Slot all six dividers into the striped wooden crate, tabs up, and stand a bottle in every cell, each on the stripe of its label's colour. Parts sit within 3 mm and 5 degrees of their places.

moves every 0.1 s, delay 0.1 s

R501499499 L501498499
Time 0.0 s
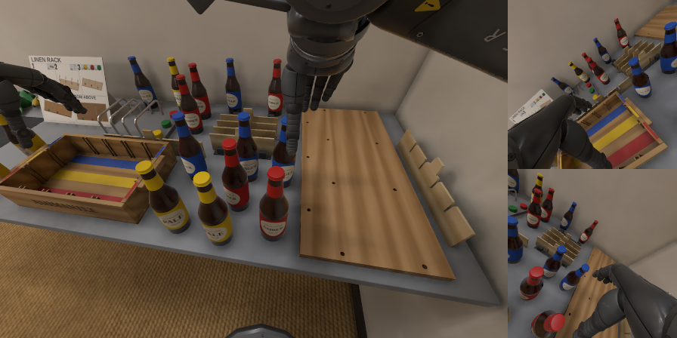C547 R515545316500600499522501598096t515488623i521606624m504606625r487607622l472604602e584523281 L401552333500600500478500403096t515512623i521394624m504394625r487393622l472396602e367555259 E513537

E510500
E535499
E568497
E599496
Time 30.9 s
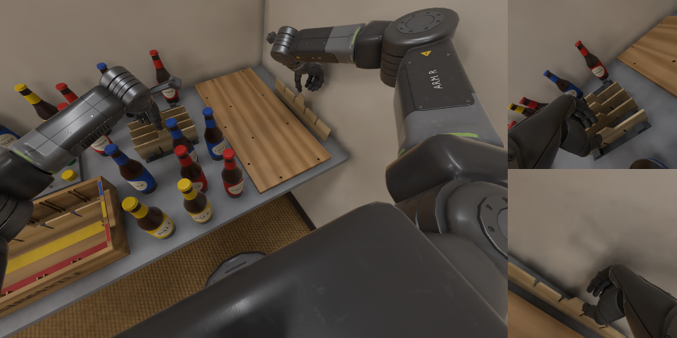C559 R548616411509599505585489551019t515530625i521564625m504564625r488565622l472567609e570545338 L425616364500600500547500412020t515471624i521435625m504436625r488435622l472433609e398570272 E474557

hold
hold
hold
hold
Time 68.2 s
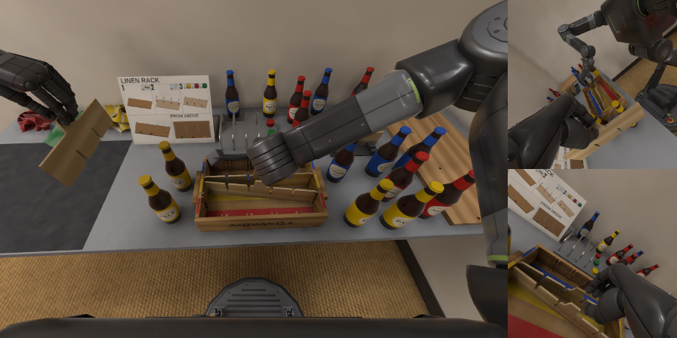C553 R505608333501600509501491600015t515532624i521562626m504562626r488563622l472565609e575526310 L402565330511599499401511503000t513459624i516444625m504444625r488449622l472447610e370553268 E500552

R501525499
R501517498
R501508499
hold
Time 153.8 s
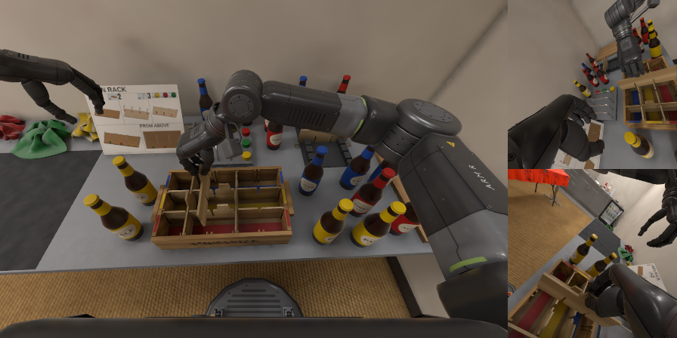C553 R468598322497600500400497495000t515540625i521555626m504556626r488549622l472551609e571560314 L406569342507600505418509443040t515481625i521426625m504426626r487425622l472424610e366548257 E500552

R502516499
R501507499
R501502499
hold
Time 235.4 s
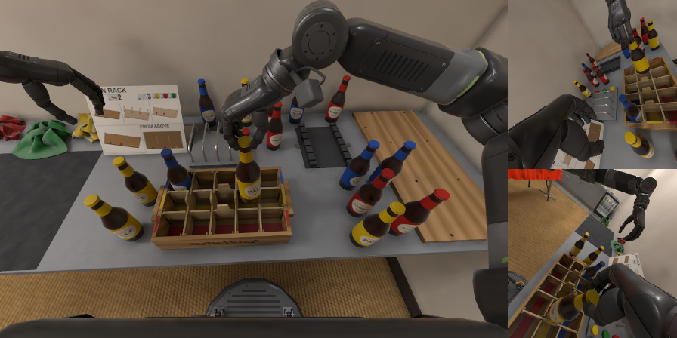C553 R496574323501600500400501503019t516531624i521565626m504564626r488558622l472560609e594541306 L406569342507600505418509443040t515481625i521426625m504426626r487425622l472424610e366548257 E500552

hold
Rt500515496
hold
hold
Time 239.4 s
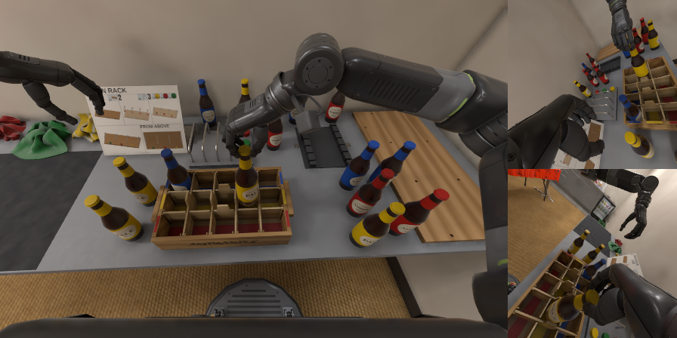C553 R496582325496600504400496503019t515531624i521565626m504564626r488558622l472560609e597547305 L406569342507600505418509443040t515481625i521426625m504426626r487425622l472424610e366548257 E500552

R501498498
hold
hold
Rt501515495m501492496
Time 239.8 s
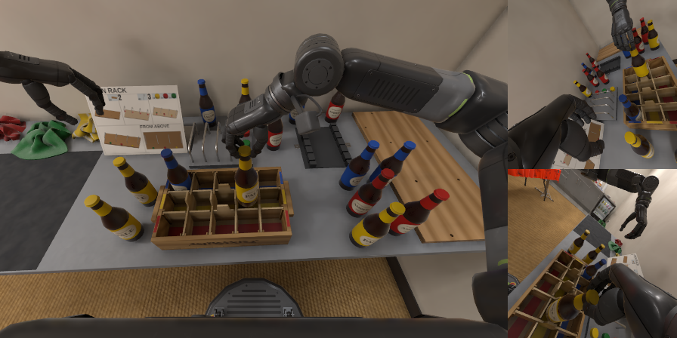C553 R496582325496600504400496503019t515531624i521565626m504564626r488558622l472560609e597547305 L406569342507600505418509443040t515481625i521426625m504426626r487425622l472424610e366548257 E500552

hold
R501498499
R501499499
R501501499
R501503499
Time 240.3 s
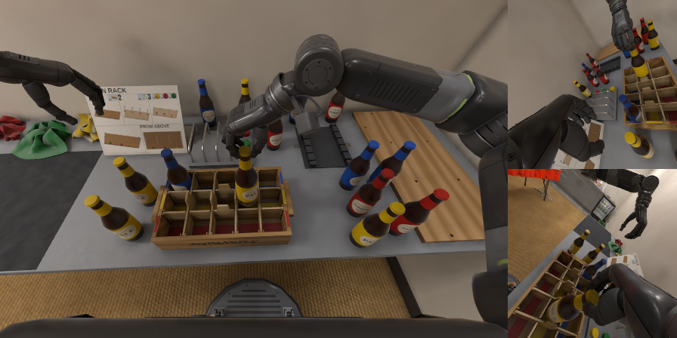C553 R496583325496600504400496503019t516530624i521564625m505564625r488558622l472560609e597547305 L406569342507600505418509443040t515481625i521426625m504426626r487425622l472424610e366548257 E500552

R501503499
R501503499
R501502499
hold
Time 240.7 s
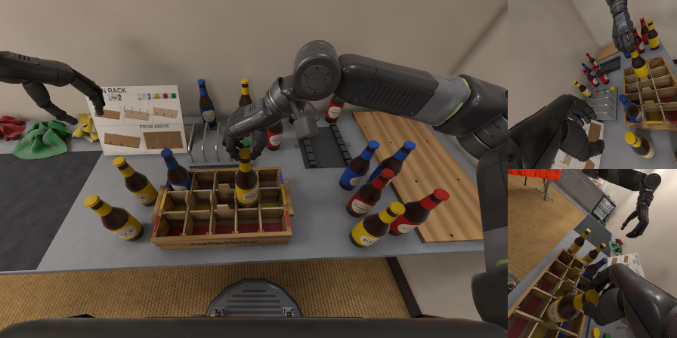C553 R496585325496600504400496503019t516530624i521564625m505564625r488558622l472560609e597548305 L406569342507600505418509443040t515481625i521426625m504426626r487425622l472424610e366548257 E500552

R501499499
hold
hold
hold
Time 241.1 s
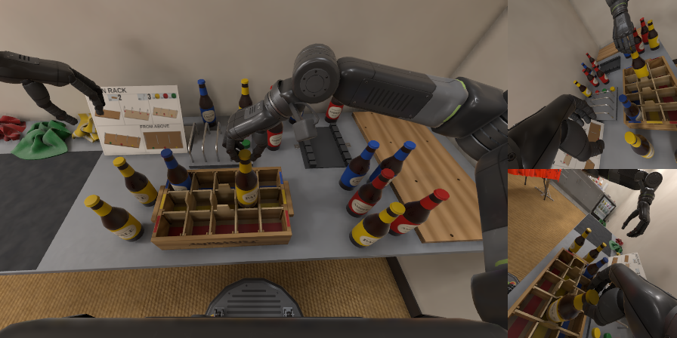C553 R496586325496600504400496503019t516530624i521564625m505564625r488558622l472560609e597548305 L406569342507600505418509443040t515481625i521426625m504426626r487425622l472424610e366548257 E500552

hold
hold
hold
hold
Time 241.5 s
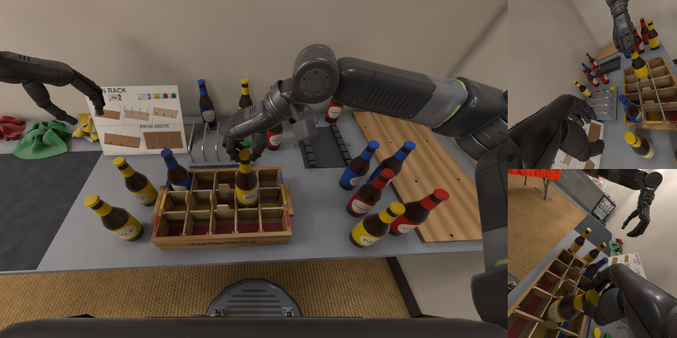C553 R496586325496600504400496503019t516530624i521564625m505564625r488558622l472560609e597549305 L406569342507600505418509443040t515481625i521426625m504426626r487425622l472424610e366548257 E500552

hold
R502500498
R502503498
R501507498
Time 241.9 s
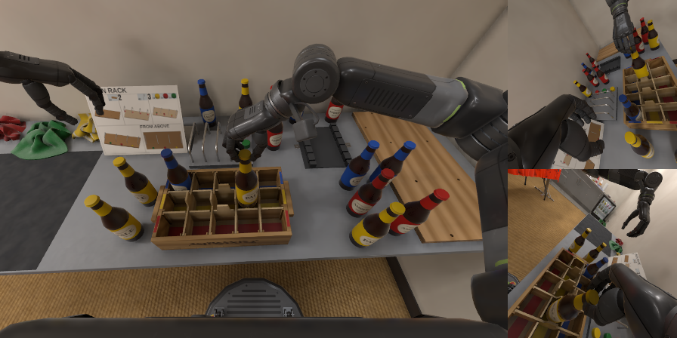C553 R496586325496600504400496503019t516530624i521564625m505564625r488558622l472560609e597549305 L406569342507600505418509443040t515481625i521426625m504426626r487425622l472424610e366548257 E500552

R501509499
R501511499
R501511498
R501511498
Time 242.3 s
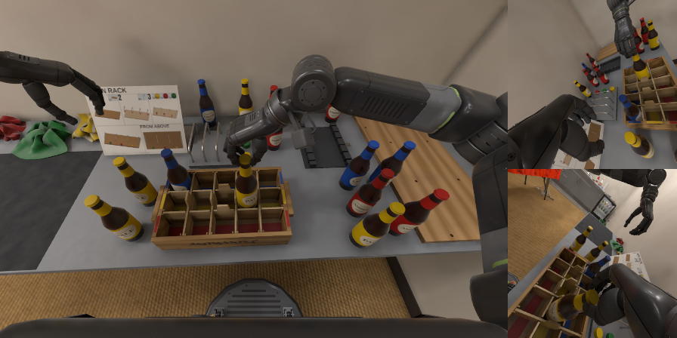C553 R496591325496600504400496503019t516530624i521564625m505564625r488558622l472560609e597551305 L406569342507600505418509443040t515481625i521426625m504426626r487425622l472424610e366548257 E500552

R501510498e500503500
R501510498
R501510498
R501508498t501516495i499490497m500493497
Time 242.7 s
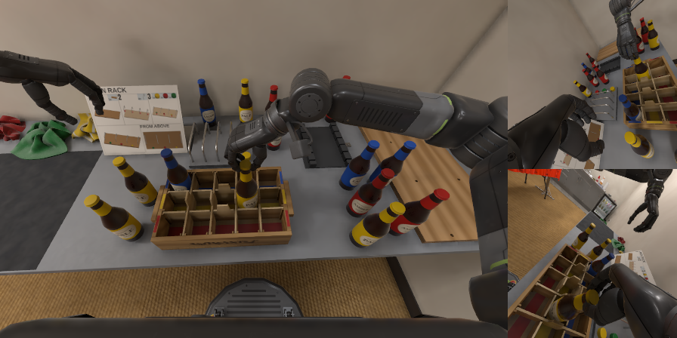C553 R496596324496600504400496503019t516530624i521564625m505564625r488558622l472560609e597553305 L406569342507600505418509443040t515481625i521426625m504426626r487425622l472424610e366548257 E500552

R501505499
R501501499
hold
hold
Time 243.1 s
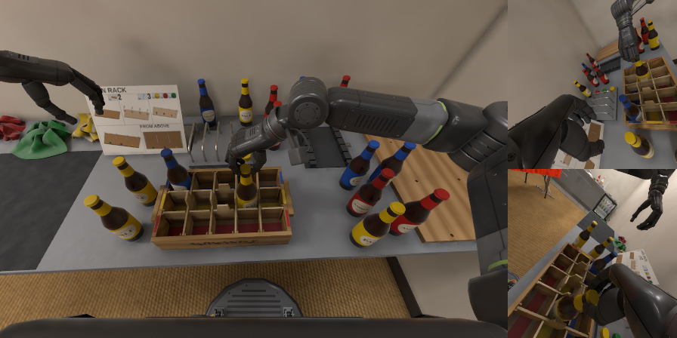C553 R496599324496600504400496503019t516531624i521564625m504564625r488558622l472560609e597555305 L406569342507600505418509443040t515481625i521426625m504426626r487425622l472424610e366548257 E500552

hold
hold
hold
hold
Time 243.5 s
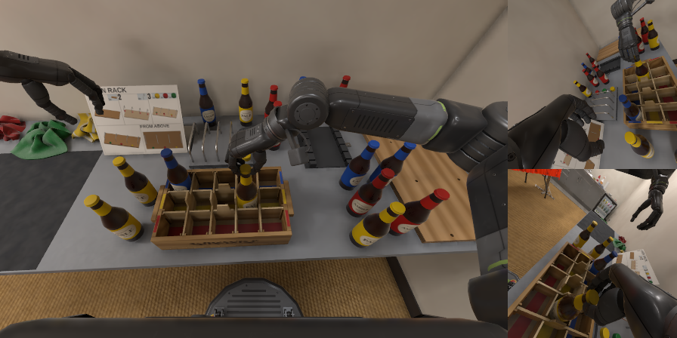C553 R496599324496600504400496503019t516531624i521564625m504564625r488558622l472560609e597555305 L406569342507600505418509443040t515481625i521426625m504426626r487425622l472424610e366548257 E500552

hold
hold
R501498499
hold
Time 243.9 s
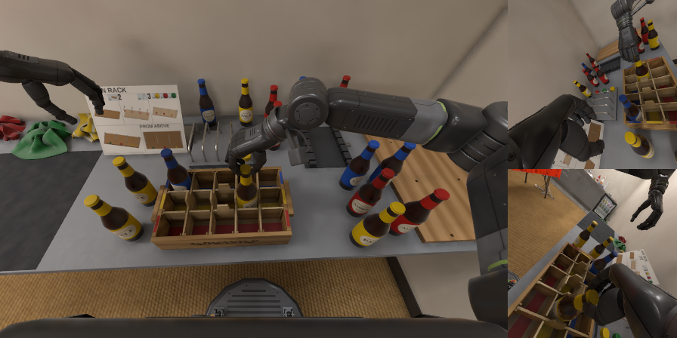C553 R496599324496600504400496503019t516531624i521564625m504564625r488558622l472560609e597555305 L406569342507600505418509443040t515481625i521426625m504426626r487425622l472424610e366548257 E500552

R501499500
R501499500
R501500499
R501501499
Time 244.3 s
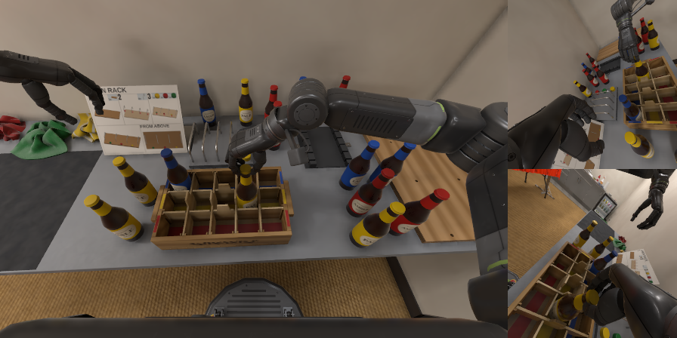C553 R496600325496600504400496503019t516531624i521564625m504564625r488558622l472560609e597555305 L406569342507600505418509443040t515481625i521426625m504426626r487425622l472424610e366548257 E500552

R502501498
R502500497
R502500496
R502499496
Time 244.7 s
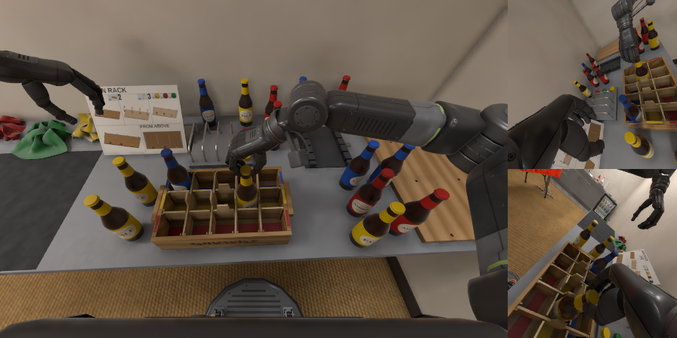C553 R496600324496600504400496503019t516531624i521564625m504564625r488558622l472560609e597556305 L406569342507600505418509443040t515481625i521426625m504426626r487425622l472424610e366548257 E500552

R502499497
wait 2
R501501499t500508498i499495499m500497499
Rt500499500i500499500m500499500
Ri500501500m500501500r500501500l500501500
Rt500498500i500502500m500502500r500502500l500502500
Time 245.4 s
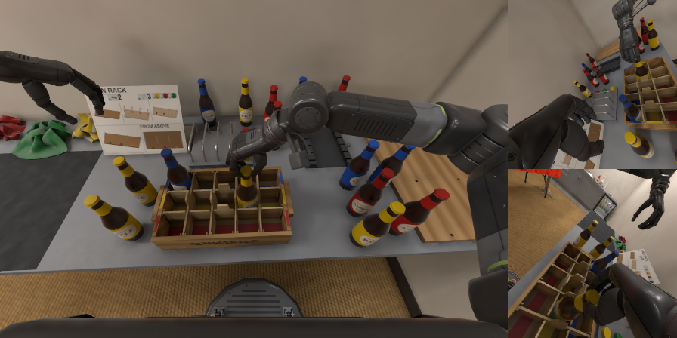C553 R496600324496600504400496503019t516530624i521565626m504564625r488558622l472560609e598556305 L406569342507600505418509443040t515481625i521426625m504426626r487425622l472424610e366548257 E500552

Rt500499500i500503500m500503500r500503500l500503500
Rt500498500i500503500m500503500r500504500l500504500
Rt500492500i500508500m500508500r500508499l500512500
Rt500491500i500508500m500508500r500513500l500514500
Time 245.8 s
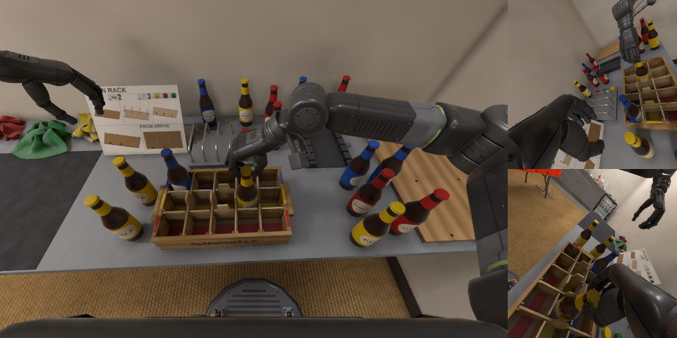C553 R496601324496600504400496503026t515527624i521568626m504568626r487562622l472564610e598556305 L406569342507600505418509443040t515481625i521426625m504426626r487425622l472424610e366548257 E500552

Rr500512500l501511500
Rr500509500l500506500
Rr500504500
hold
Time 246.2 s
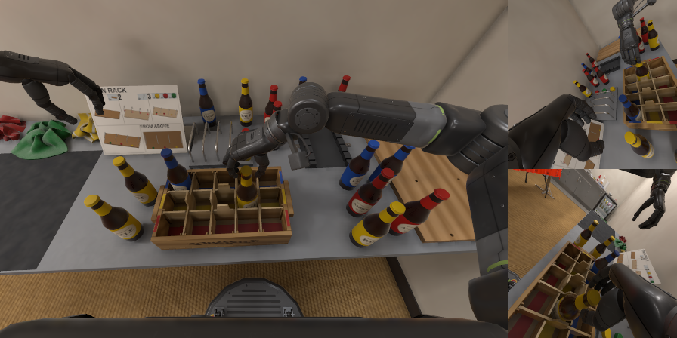C553 R496601324496600504400496503041t515519624i521576626m504575626r487575622l472577610e598556305 L406569342507600505418509443040t515481625i521426625m504426626r487425622l472424610e366548257 E500552

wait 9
R501494499
R501489498
R501482498
R502478498
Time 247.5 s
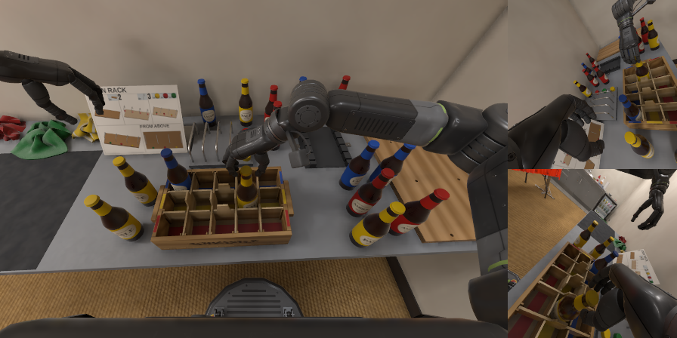C553 R496599324496600504400496503042t515519624i521576626m504575626r487576622l472578610e598555305 L406569342507600505418509443040t515481625i521426625m504426626r487425622l472424610e366548257 E500552

R502475499e501485500
R504476499
R511476500500502500500
R520478499500504500500
